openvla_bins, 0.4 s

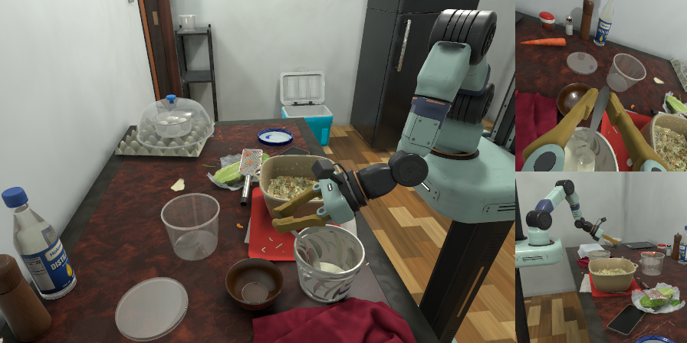R 43 86 571, -85 41 33, 3 -58 81, 12. Camera 1281, -1 -86 -51

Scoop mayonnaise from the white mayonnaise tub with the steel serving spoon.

138 139 117 159 96 127 0
